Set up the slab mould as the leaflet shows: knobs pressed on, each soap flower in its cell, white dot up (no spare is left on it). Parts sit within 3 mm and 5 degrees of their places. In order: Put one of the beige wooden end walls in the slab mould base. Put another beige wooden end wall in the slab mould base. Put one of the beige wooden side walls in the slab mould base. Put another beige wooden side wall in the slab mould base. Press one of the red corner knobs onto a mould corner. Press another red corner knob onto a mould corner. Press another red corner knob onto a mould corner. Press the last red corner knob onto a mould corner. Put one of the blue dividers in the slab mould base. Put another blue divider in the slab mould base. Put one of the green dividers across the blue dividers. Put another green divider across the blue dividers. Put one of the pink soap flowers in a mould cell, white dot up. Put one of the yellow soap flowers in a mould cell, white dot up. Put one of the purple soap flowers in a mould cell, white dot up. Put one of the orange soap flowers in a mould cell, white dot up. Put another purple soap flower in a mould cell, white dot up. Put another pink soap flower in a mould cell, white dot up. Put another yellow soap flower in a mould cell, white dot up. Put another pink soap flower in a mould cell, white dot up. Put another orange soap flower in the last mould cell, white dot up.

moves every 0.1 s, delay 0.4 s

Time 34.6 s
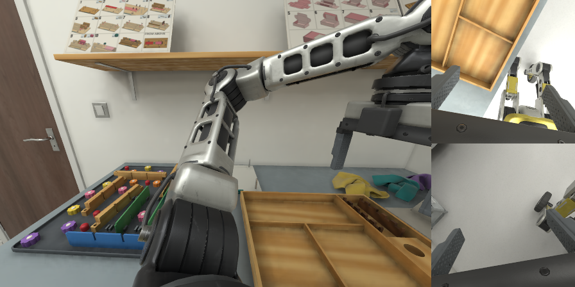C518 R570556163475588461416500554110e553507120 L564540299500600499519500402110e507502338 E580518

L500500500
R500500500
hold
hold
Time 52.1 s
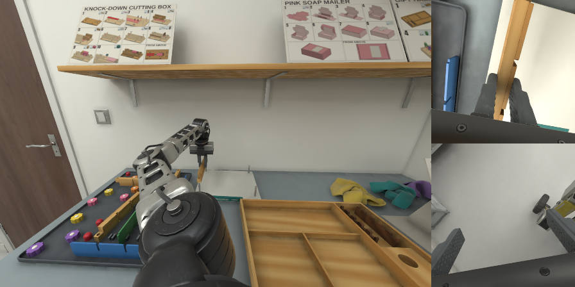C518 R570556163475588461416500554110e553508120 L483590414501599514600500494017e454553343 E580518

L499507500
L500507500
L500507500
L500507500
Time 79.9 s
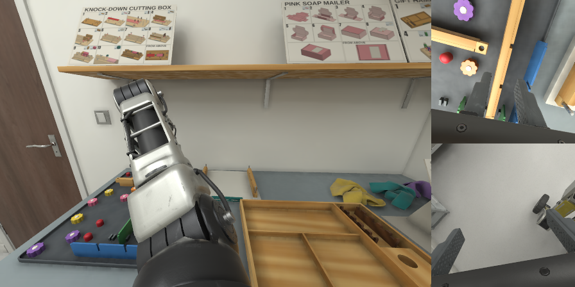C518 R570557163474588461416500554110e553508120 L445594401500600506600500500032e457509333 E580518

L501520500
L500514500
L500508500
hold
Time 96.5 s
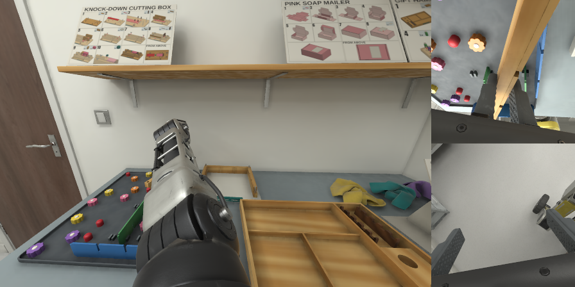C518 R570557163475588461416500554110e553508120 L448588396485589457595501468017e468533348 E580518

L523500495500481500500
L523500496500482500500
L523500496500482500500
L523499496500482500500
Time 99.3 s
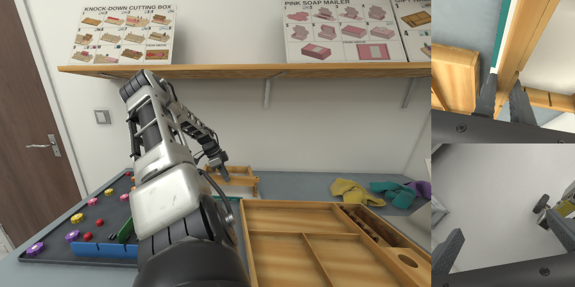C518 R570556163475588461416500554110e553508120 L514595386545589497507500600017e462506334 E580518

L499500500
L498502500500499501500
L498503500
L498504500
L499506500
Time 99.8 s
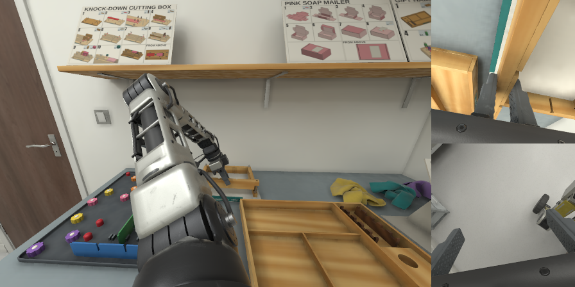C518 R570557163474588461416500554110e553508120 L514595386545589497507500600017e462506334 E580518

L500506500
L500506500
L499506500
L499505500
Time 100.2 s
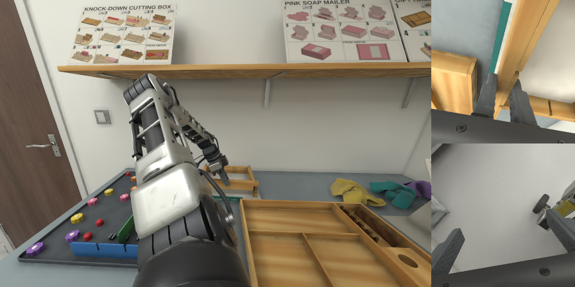C518 R570557163474588461416500554110e553508120 L513597386544590497506500600017e462507334 E580518

L499504500
L499503500
L499502500
L499501500
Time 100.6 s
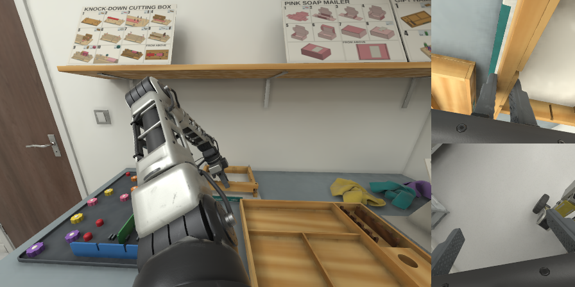C518 R570557163474588461416500554110e553508120 L513600386545589497506500600017e462508335 E580518

hold
hold
L499503499
L499506499
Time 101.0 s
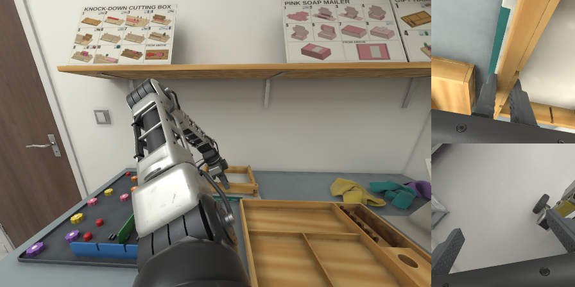C518 R570557163474588461416500554110e553508120 L513601386545589497506500600017e462508336 E580518

L499508500
L499509500
L499508500
L499505499
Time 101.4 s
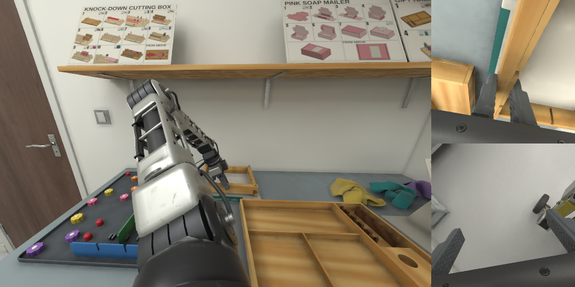C518 R570557163474588461416500554110e553508120 L513603386545589497507500600017e462509336 E580518

L499502499
hold
hold
L499501499500500501515
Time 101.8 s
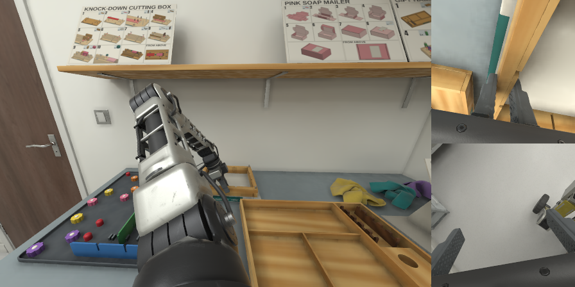C518 R570557163474588461416500554110e553508120 L513606386545589497506500600017e463511337 E580518

L499501499500500501513
hold
hold
hold
hold
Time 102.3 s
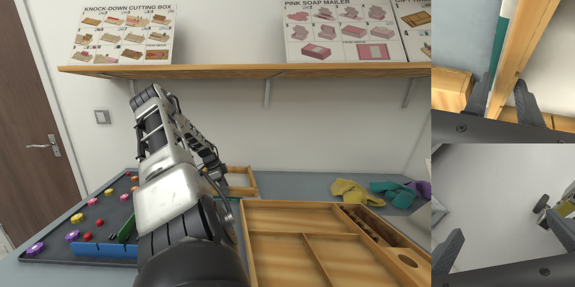C518 R570557163474588461416500554110e553508120 L513606386544590497507500600030e463511338 E580518

L498490501
L495479501
L490469501
L485466501500503502500
L474473502501508505500
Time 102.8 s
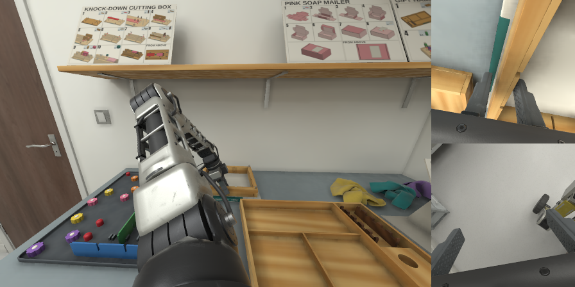C518 R570556163474588461416500554110e553508119 L513604386544590497506500600030e463510337 E580518

L465485502501511508500
L462494503501513509500e495499497
L462499504502514509500
L462501504503514509500
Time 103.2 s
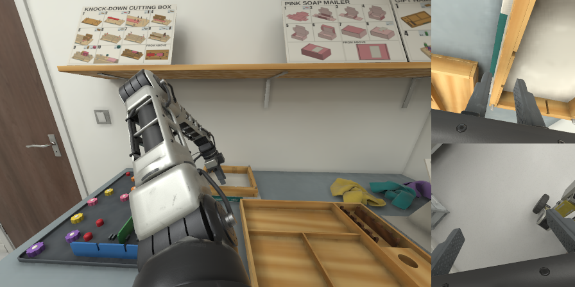C518 R570557163474588461416500554110e553508120 L505591386540591496512499599030e461503331 E580518

L463500503503514510500
L463499504504514510500
L462500504504514509500
L462500505505514509500
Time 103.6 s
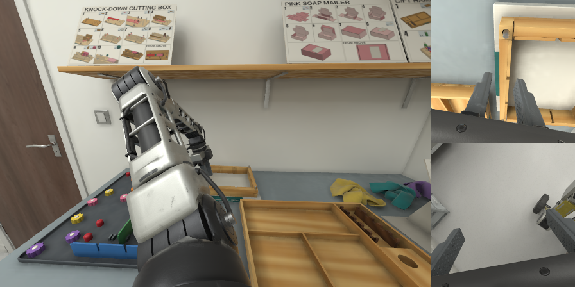C518 R570557163474588461416500554110e553508119 L488590388527596492532499595030e459503330 E580518

L462500505505513509500
L462499505506513508500
L462499506506514508500
L462499506506514508500
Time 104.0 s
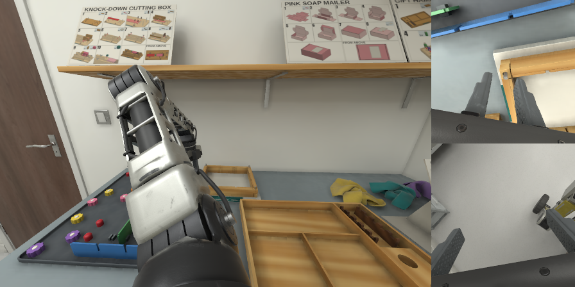C518 R570557163474588461416500554110e553508120 L472590389511599494551500586030e458503329 E580518

L463499506507514508500
L464499505508514507500e486502489
L464498505508514506500e484503488
L463498506508513506500e484504488
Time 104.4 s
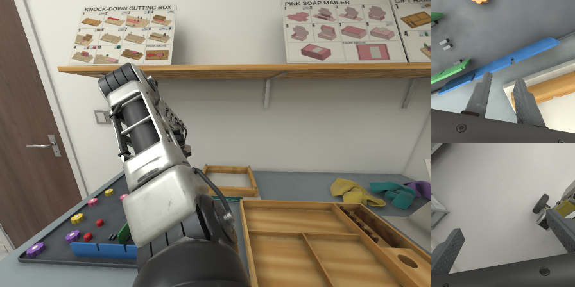C518 R570557163474588461416500554110e553508120 L455590392499600502568500573030e455502326 E580518

L463498506508513506500
L464499506508514505500
L464499506509514505500
L465504507509513504500e486508490
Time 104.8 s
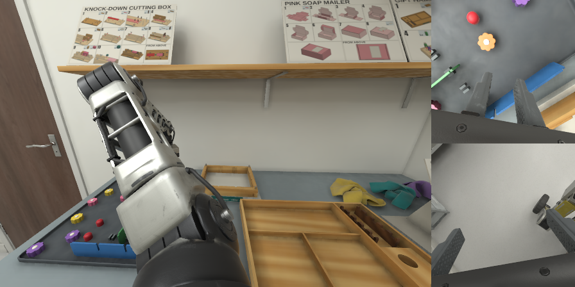C518 R570557163474588461416500554110e553508120 L437589394490598516583500555030e449503321 E580518

L468510507509512504500e491508496
L480520505506508503500e493510501
L491527502503504501500e494513505
L498525501e497512506
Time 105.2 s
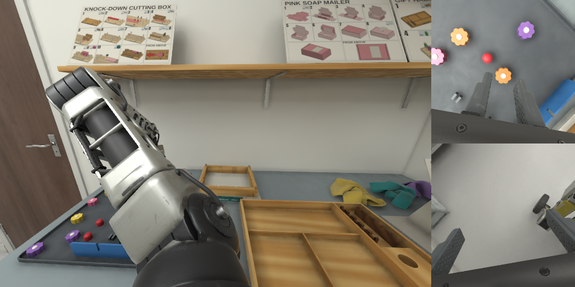C518 R570557163474588461416500554110e553508120 L423589396488595529592500539030e441507316 E580518

L500518500
L500509499
hold
hold
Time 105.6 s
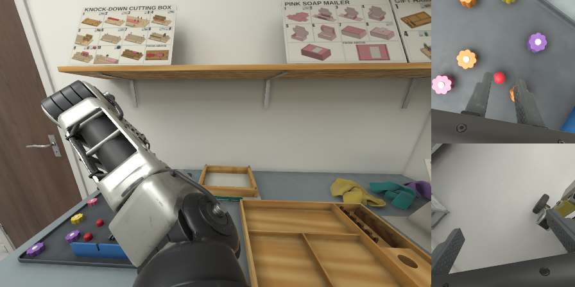C518 R570557163474588461416500554110e553508119 L417599398489593536595500531030e439512317 E580518

hold
L500505500
L500511501
L500516501
L500518501
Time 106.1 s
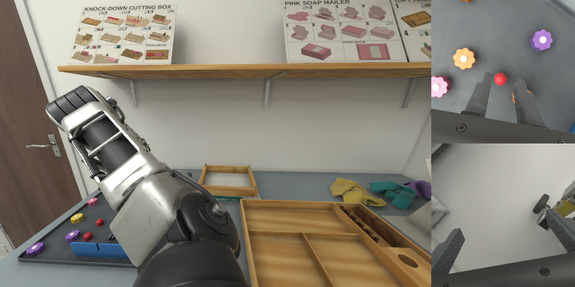C518 R570556163474588461416500554110e553508120 L417601397489593536595500531030e438513318 E580518

L501518500
L501515501
L500512500
L500509500
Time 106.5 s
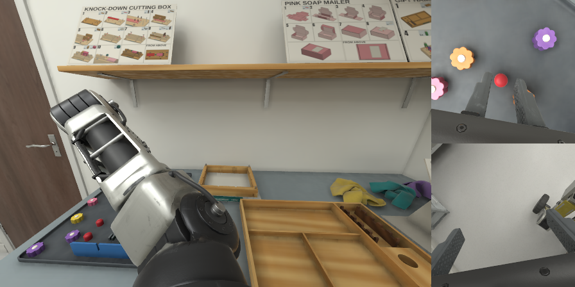C518 R570556163474588461416500554110e553508120 L417606398489593536595500531030e438516320 E580518

L499505500
hold
hold
hold
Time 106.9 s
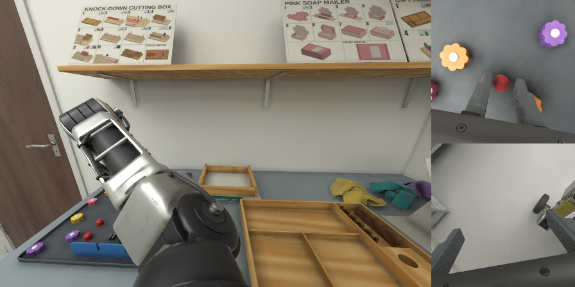C518 R570556163474588461416500554110e553508120 L417613398489593536595500531030e438519322 E580518

L501500500500500500470
hold
L500500500
hold
hold
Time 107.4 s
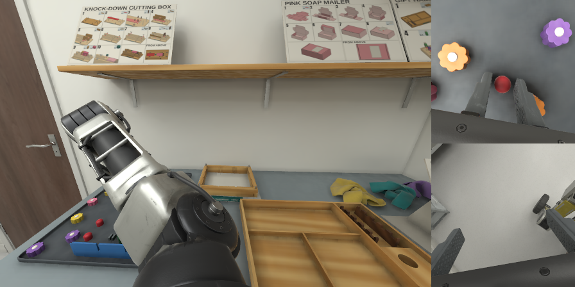C518 R570557163474588461416500554110e553508120 L417613398489593536595500531030e438520322 E580518

hold
L500489500
L500477500
L500466499
L502461500
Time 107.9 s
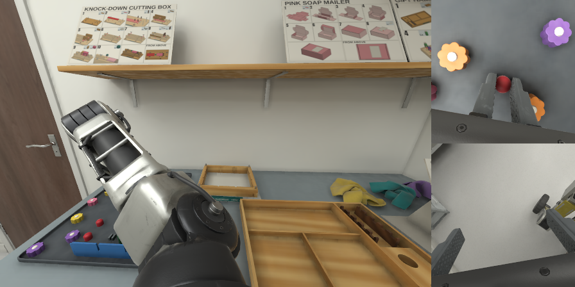C518 R570556163474588461416500554110e553508120 L417613398489593536595500531020e438520322 E580518

L511463503500502500500
L523471506500503500500
L534484509499505500500
L541494511499506500500
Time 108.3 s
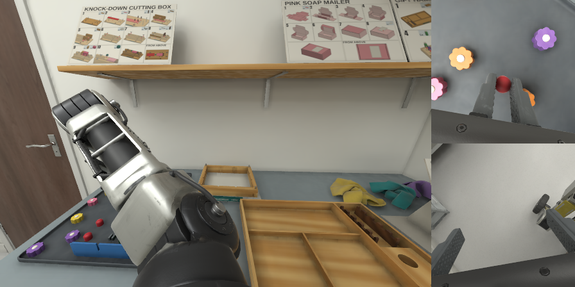C518 R570557163475588461416500554110e553508120 L418600398488593536595500531020e439512318 E580518

L545500512500506500500e513494511
L545500511501506499500e513495511
L544499511500507499500e516495512
L545499512500507500500e517497513
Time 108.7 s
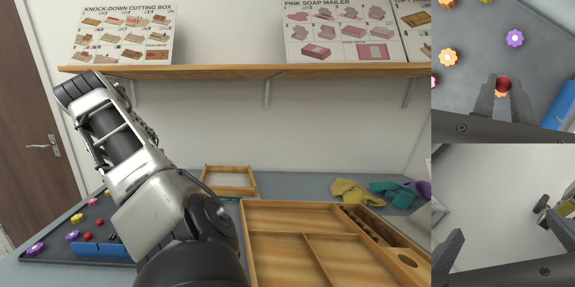C518 R570557163475588461416500554110e553508120 L431592402490593536597500525020e445505319 E580518

L545499512500506500500e517498513
L544499512500506500500e518499513
L543499512500507500500e518500513
L543499512501507500500
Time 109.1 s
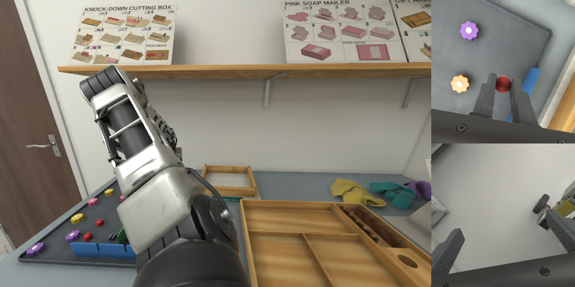C518 R570557163474588461416500554110e553508120 L451592407494593537599500515020e452504325 E580518

L544499511500506499500
L545499511500506499500
L545499512500507500500
L545499512500507500500
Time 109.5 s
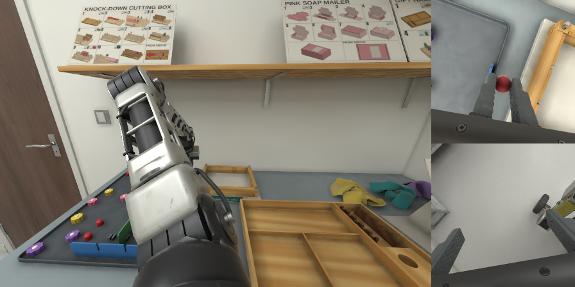C518 R570557163475588461416500554110e553508120 L470591412498593537600501505020e460503331 E580518

L544500511500506500500
L543499511501506499500
L544500511501507499500
L544500512500507500500
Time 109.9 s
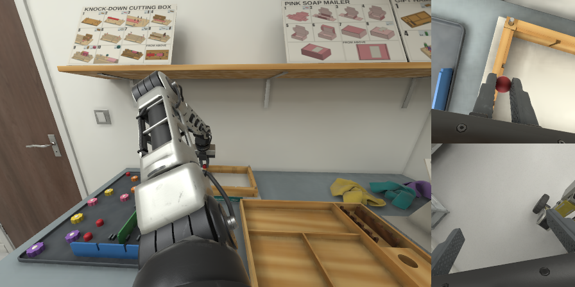C518 R570557163475588461416500554110e553508120 L490591417501593537600500495020e469506337 E580518

L544500511500506500500
L545499511500506500500
L545498511500507500500
L544499511501507500500
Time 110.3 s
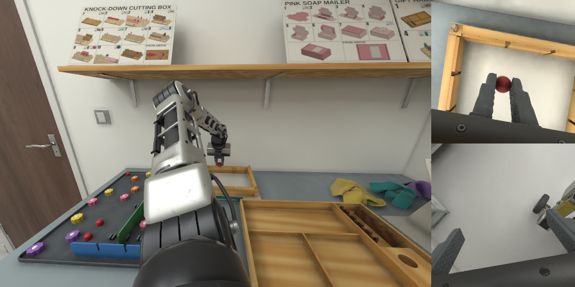C518 R570557163475588461416500554110e553508120 L512591423506593537599500484020e477511343 E580518

L540499510501506499500
L535499509500505499500
L531499509500504499500
L527503509501504499500
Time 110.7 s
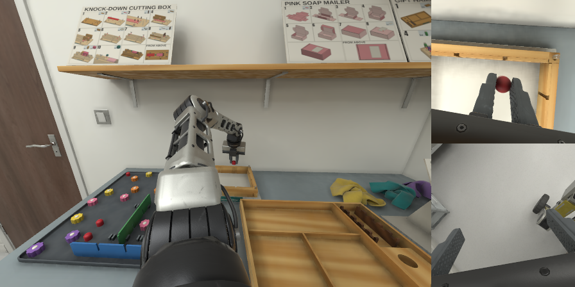C518 R570557163475588461416500554110e553508120 L531590428509593536597501475020e487519349 E580518

L524505510501503500500
L518508510500502500500
L511513510
L505511507
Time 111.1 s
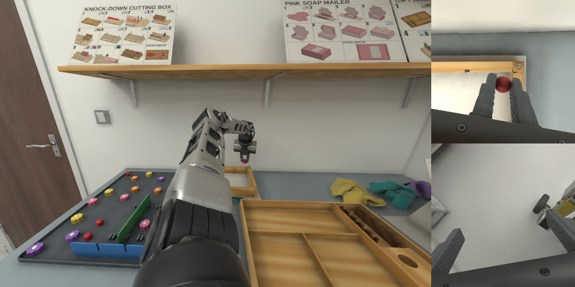C518 R570557163475588461416500554110e553508120 L542591432511593536595500470020e499527351 E580518

L501505503
hold
hold
hold
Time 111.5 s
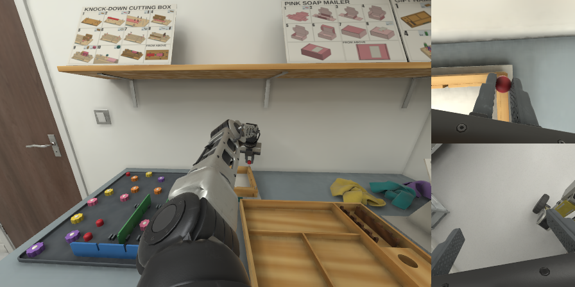C518 R570557163475588461416500554110e553508119 L547595435512593535595500468020e510535351 E580518

L500502501
L500503501
L500504500
L500504500
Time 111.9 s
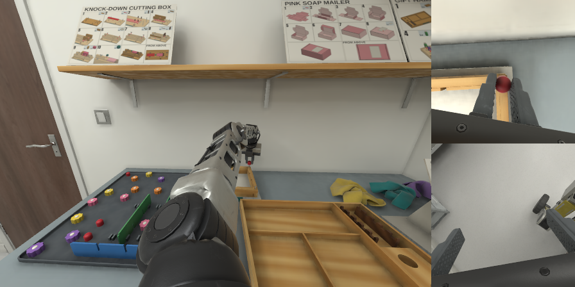C518 R570557163474588461416500554110e553508120 L547595436512593535595500468020e511536351 E580518

L500505500
L500506500
L500506500
L500506500
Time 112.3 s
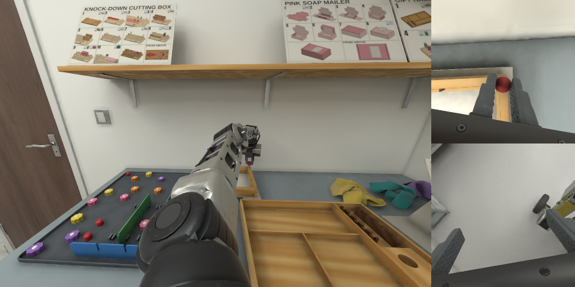C518 R570557163474588461416500554110e553508120 L547596436512593535595500468020e511537351 E580518

L500505500
L500504500
L500504500
hold
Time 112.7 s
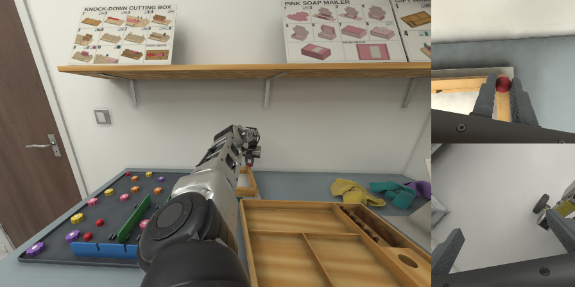C518 R570557163474588461416500554110e553508120 L547599436512593535595500468020e511538351 E580518

L500504501
hold
hold
hold
L500503501
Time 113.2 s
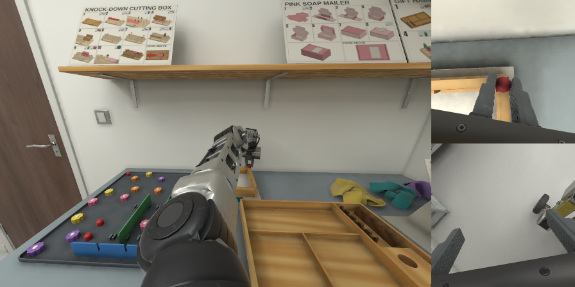C518 R570557163475588461416500554110e553508120 L548599436512593536595500468020e511538352 E580518

L500502501
L500500501
hold
L500499501
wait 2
L500499501501500500509
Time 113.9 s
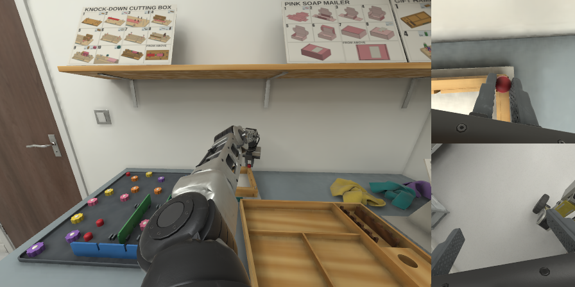C518 R570557163474588461416500554110e553508120 L548599436512593535595500468020e511538351 E580518

L500498501
L500497501
L500496501500500500509
L500495501
L501494501501500500509
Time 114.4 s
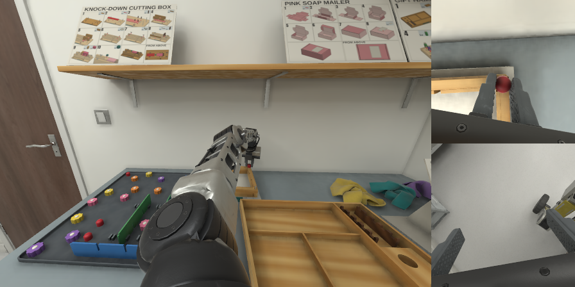C518 R570557163474588461416500554110e553508120 L547599436512593535595500468020e511538351 E580518

L501494500
L501495499500500500509
L500499500
L500500500
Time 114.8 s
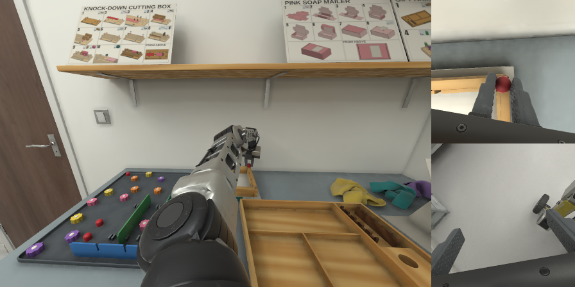C518 R570556163474588461416500554110e553508119 L547599436512593535595500468021e511538351 E580518

hold
hold
hold
L500500500500500499490
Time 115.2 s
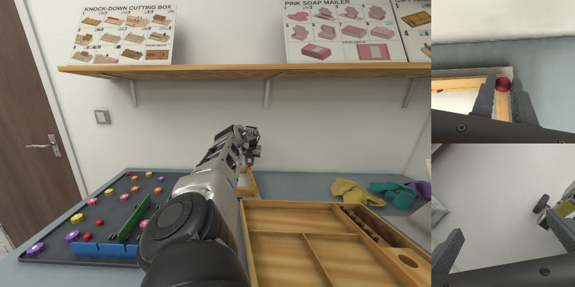C518 R570557163474588461416500554110e553508120 L548597436512593535595500468021e512538351 E580518

hold
L500500500500500500500
hold
hold
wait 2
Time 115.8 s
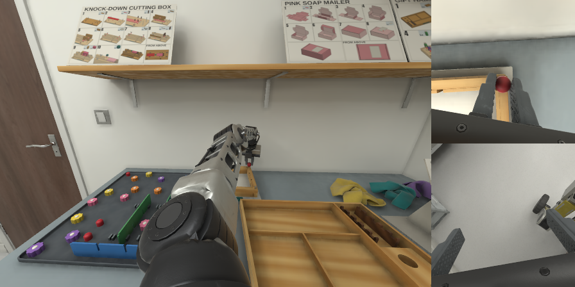C518 R570557163474588461416500554110e553508120 L547597436513593535595499468020e511537351 E580518

L500499500
L500497500
L500495500
L500495500
L500496500
L500497500
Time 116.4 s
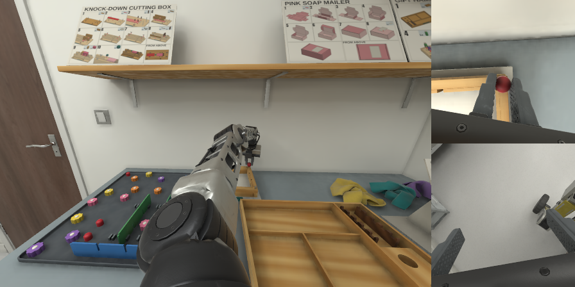C518 R570557163474588461416500554110e553508120 L547597436512593535595500468020e511537351 E580518

hold
hold
hold
L500501500502500500500
